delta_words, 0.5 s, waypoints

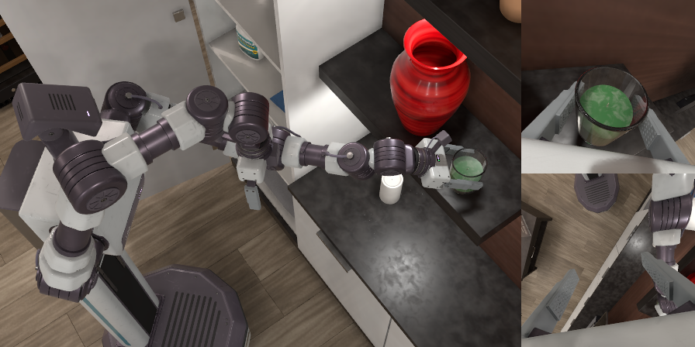R -112 1216 664, 0 100 0, 19 0 98, 104. L 374 1439 790, 91 42 6, 7 -1 -100, 80. Camera 2037, -8 87 49, 100 9 0

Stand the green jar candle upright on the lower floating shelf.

R left 1 tipaway 0 L right 1 tipaway 0 open 24
